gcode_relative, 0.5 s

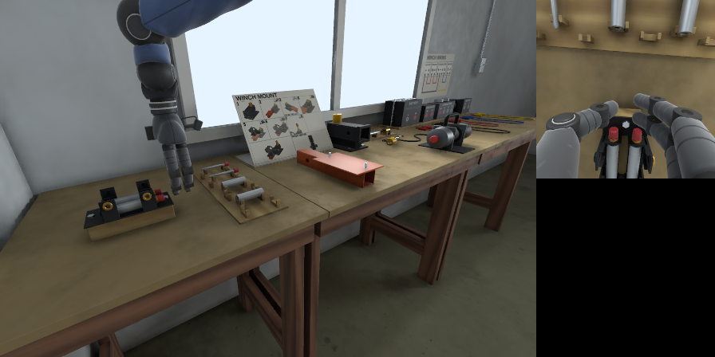R 811 184 75, 0 0 -100, -98 -20 0, 21, tips 0 -22 176, 15 21 178, -15 22 178. Camera 177 155 311, 88 -30 -37, -34 -94 -5

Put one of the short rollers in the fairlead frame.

G91 G1 X33.2 Y-99.8 Z12.2 A0.0 B0.0 C-0.1 S34.2
M100 (thumb) 0.0 -6.9 0.0
M100 (index) 0.0 6.2 0.1
M100 (middle) 0.0 5.7 0.0
